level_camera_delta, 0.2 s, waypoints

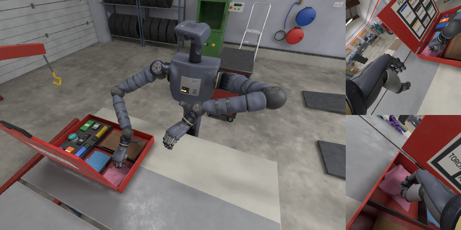R -313 940 547, -5 99 -12, -40 -13 -91, 0, tips 15 47 121, 21 56 125, 4 53 124, -12 52 122, -28 54 109. L -3 664 522, -15 98 -10, 83 18 52, 39, tips 15 -20 124, 21 -74 125, 4 -74 126, -13 -74 122, -27 -77 109. Base. Camera 982, 1 67 74, 100 -1 0

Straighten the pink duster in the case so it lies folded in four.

R500501500500501500512t500484503i500507500m500509501r500508499l500507500 L500500500500500500501t500500500i500500500m500500500r500500500l500500500 B500500500
